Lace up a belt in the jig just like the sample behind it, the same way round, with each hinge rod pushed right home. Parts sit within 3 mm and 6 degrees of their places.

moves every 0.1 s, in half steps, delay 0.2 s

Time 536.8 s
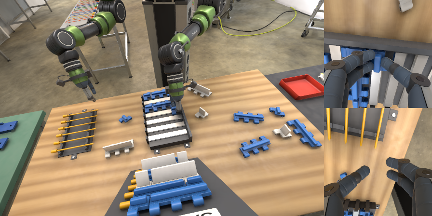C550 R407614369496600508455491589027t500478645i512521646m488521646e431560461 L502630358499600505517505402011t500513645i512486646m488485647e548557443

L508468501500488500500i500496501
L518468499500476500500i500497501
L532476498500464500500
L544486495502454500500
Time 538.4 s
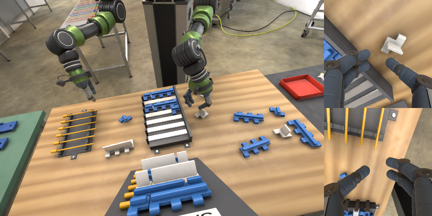C550 R407614369496600508455491589027t500478645i512521646m488521646e431560461 L525625355493600504586508449026t500522645i512479647m488479647e541558443

L552504496500448500500
L552504496500448502500
L550504496500448502500
L550502494500448502500
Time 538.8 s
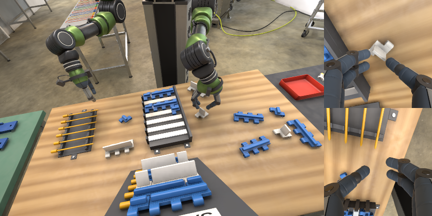C550 R407614369496600508455491589027t500478645i512521646m488521646e431560461 L533626354491600502597509476026t500522645i512479647m488479647e538558441

L550502496502448500500
L550502496502448500500
L550502494500448500500
L550504494500448500500
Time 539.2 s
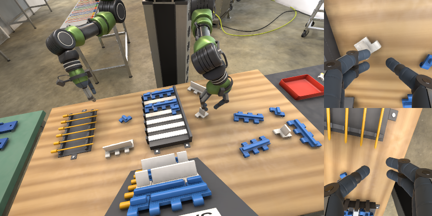C550 R407614369496600508455491589027t500478645i512521646m488521646e431560462 L541626353490599499599510505026t500522645i512479647m488479647e535559437

L550504496500448500500
L550504496500448500500
L550504496500448502500
L550502494498448502500
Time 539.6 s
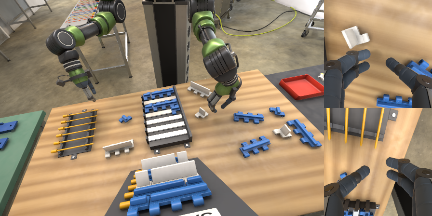C550 R407614369496600508455491589027t500478645i512521646m488521646e431560462 L549627351490599496594511533026t500522645i512479647m488479647e534559433

L550502494498448502500
L550502496500448500500
L550502494500448500500
L550504496500448500500
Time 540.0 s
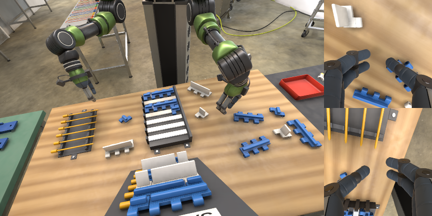C550 R407614369496600508455491589027t500478645i512521646m488521646e431560462 L557628350490599493580512558026t500522645i512479647m488479647e533560428

L550502496498448500500
L550504496498448500500
L550504496498448500500
L548506494500448500500
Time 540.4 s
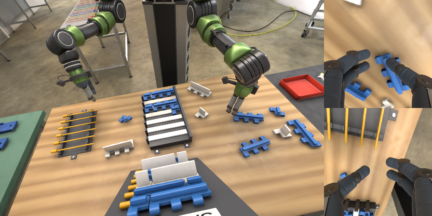C550 R407614369496600508455491589027t500478645i512521646m488521646e431560462 L565628349492599490560513579026t500522645i512479647m488479647e534560423

L548506496500448500500
L548508494498450500500
L546512496496452500500
L536518497496460500500
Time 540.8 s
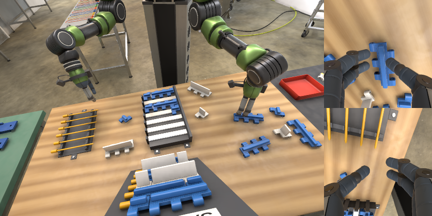C550 R407614369496600508455491589027t500478645i512521646m488521646e431560462 L573629348495599488535513593026t500522645i512479647m488479647e537560417

L524520500500468500500
L512516501502480500500
hold
hold
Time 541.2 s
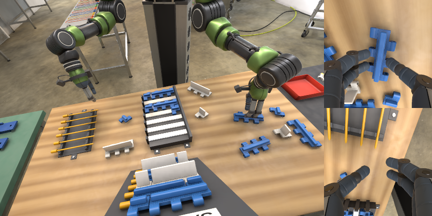C550 R407614369496600508455491589027t500478645i512521646m488521646e431560462 L578632347498599486514514598026t500522645i512479647m488479647e539559414

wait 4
L498498500
hold
hold
hold
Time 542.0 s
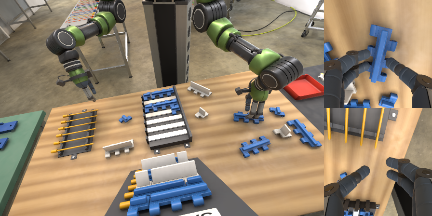C550 R407614369496600508455491589027t500478645i512521646m488521646e431560462 L579633347499599487512514598026t500522645i512479647m488479647e539559413

hold
L498510502498500500500t500496501i500506500m500506500
L498520504
L496526504t500496501i500506500m500506500
L498522504t500494500i500506500m500506500
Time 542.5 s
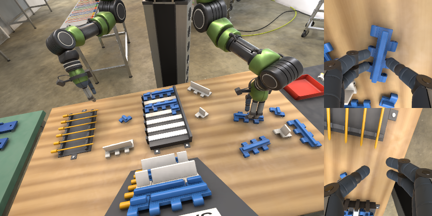C550 R407614369496600508455491589027t500478645i512521646m488521646e431560462 L578634347499599486512514598022t500520645i512481647m488481647e539559413

L498514502t500494500i500506500m500506500
Lt500494500i500506500m500506500
Lt500494499i500506499m500502499
L498500502t500493499i500501499
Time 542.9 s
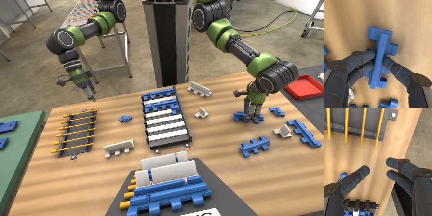C550 R407614369496600508455491589027t500478645i512521646m488521646e431560462 L578637347499599486512514598010t500514646i512488647m488487648e539559413

L496482502498498500500t500496500
L488458503492498499500t500492496i500509496m500511496
L462436505483498493500t500485492i500517493m500517493
L429428511475498492500t500479488i500521491m500521491
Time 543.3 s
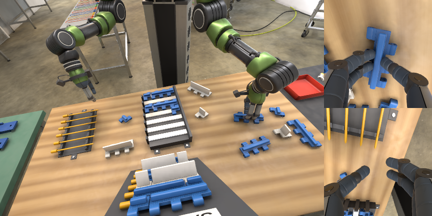C550 R407614369496600508455491589027t500478645i512521646m488521646e431560462 L578636347499599486511514598008t500512647i512487647m488486648e539560414

L395438514473494492500m500519492
L373454516474492498500i500519492
L363470515478488504500
L359480513483486507500
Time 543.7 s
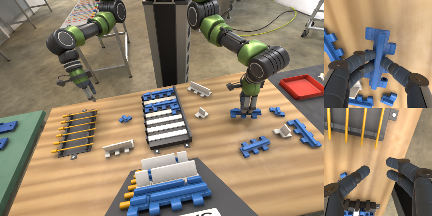C550 R407614369496600508455491589027t500478645i512521646m488521646e431560462 L569627348503597476511524596006t500512645i512489647m488488647e534560424

L359484513487484511500
L357486513491482515500
L357484515495482516500
L357484513499480518500
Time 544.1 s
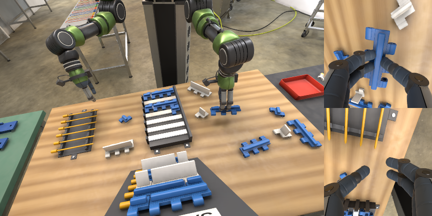C550 R407614369496600508455491589027t500478645i512521646m488521646e431560461 L544622350503594465502535594006t500512645i512489647m488488647e533559439

L357484513503480518500
L356484511505482518500
L356484511509484515500
L356484511511484513500
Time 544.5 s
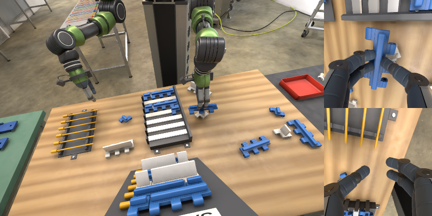C550 R407614369496600508455491589027t500478645i512521646m488521646e431560461 L522620352500593464489535593006t500512645i512489647m488488647e537558440

L354484511515486511500
L356488511517488507500
L362504511520492500500
L374524508524496494500
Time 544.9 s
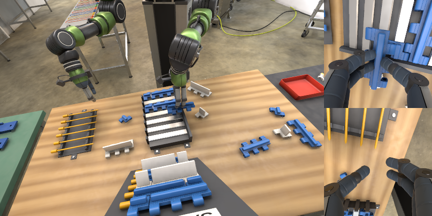C550 R407614369496600508455491589027t500478645i512521646m488521646e431560461 L499617353497595470479529593006t500512645i512489647m488488647e538560431

L410544505523500490500
L446554502521504490500
L478544502515504493500
hold
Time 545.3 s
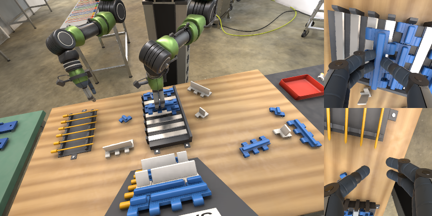C550 R407614369496600508455491589027t500478645i512521646m488521646e431560462 L480621355501598481477519596006t500512645i512489647m488488647e531560419

hold
hold
hold
hold
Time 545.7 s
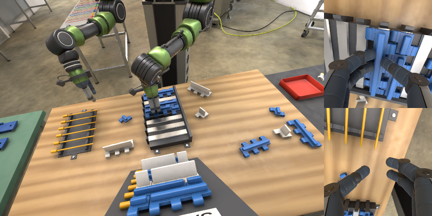C550 R407614369496600508455491589027t500478645i512521646m488521646e431560462 L479626355503599486479514597006t500512645i512489647m488488647e530560416

L502502498504502502500
L502504498510502503500
L502512498
L500516500
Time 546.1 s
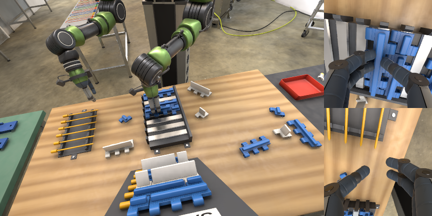C550 R407614369496600508455491589027t500478645i512521646m488521646e431560462 L479626355503599487479513597006t500512645i512489647m488488647e529560415

L502518502
L500512502
hold
L500502502
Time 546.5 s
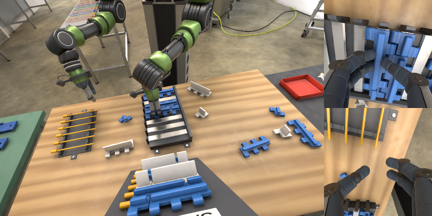C550 R407614369496600508455491589027t500478645i512521646m488521646e431560462 L479629354502600491480509598006t500512645i512489647m488488647e528559414

hold
hold
hold
L502500502t500489495i500510496m500509497
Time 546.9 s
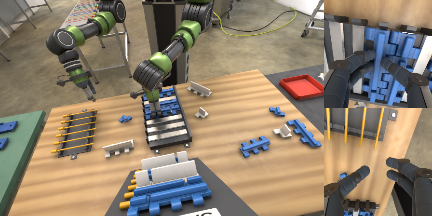C550 R407614369496600508455491589027t500478645i512521646m488521646e431560462 L479629354502600491480509598006t500512645i512489647m488488647e528559414

Lt500499500i500501500m500501500
Lt500501500i500499500m500499500
L500498502t500502500i500497500m500497500
L500496502t500504499i500496499m500496499
L502490502t500508500i500492499m500493499
L510474501494500504500t500511500i500492499m500493499
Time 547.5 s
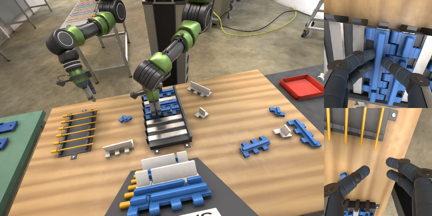C550 R407614369496600508455491589027t500478645i512521646m488521646e431560462 L479629354502600491480509597011t500514645i512486647m488485647e528559414

L524464498487502509500t500508500i500495500m500495500
L560466493477510510500t500503500m500498500
L595476489471522510500t500499500
L621490485470532504500
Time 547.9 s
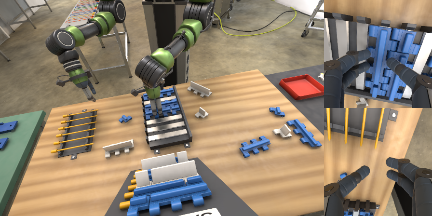C550 R407614369496600508455491589027t500478645i512521646m488521646e431560462 L482625354498599485481514597027t500524645i512479647m488479647e531560418

L631496482472540498500
L629500480477544492500
L625502478481546487500
L621502479487548483500
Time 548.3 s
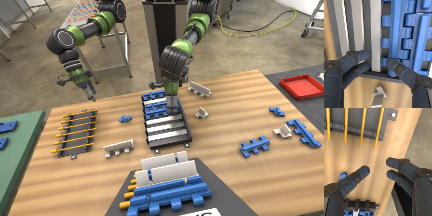C550 R407614369496600508455491589027t500478645i512521646m488521646e431560462 L501624350492595471499529596026t500522645i512479647m488479647e537560430

L621502481490548481500
L621502481498548478500
L621502479504548478500
L623502477510546479500
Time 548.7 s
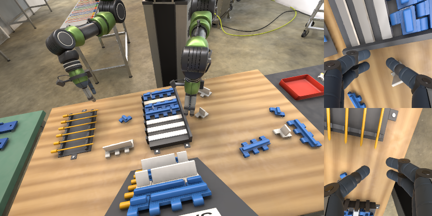C550 R407614369496600508455491589027t500478645i512521646m488521646e431560461 L520624347491594468526534590026t500522645i512479647m488479647e536559433

L626502474517544481500
L634502474523542484500
L640502473529540488500
L646500471529538492500
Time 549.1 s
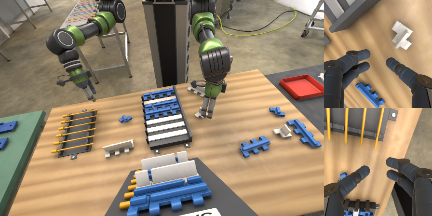C550 R407614369496600508455491589027t500478645i512521646m488521646e431560462 L540625343493597476551524583026t500522645i512479647m488479647e534560427

L650500470526538494500
L650500470518540497500
L650500472510544497500
L650500474504546496500
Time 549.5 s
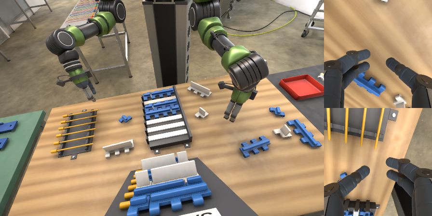C550 R407614369496600508455491589027t500478645i512521646m488521646e431560462 L563625338493599492568511572026t500522645i512479647m488479647e536560414

L650502474500548496500
L650502474500548496500
L650502472500550498500
L650500470500550498500
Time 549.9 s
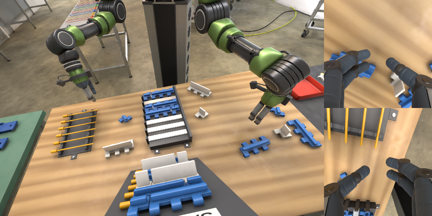C550 R407614369496600508455491589027t500478645i512521646m488521646e431560462 L587626334491600496584510553026t500522645i512479647m488479647e542558406

L650502470498548498500
L646506473498548496500
L639516475498546496500
L607530482498538496500
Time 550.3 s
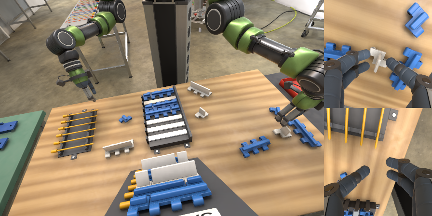C550 R407614369496600508455491589027t500478645i512521646m488521646e431560462 L610626330490600498595510529026t500522645i512479647m488479647e552555397

L571540489498528498500
L536534493
L514520497498508498500
hold
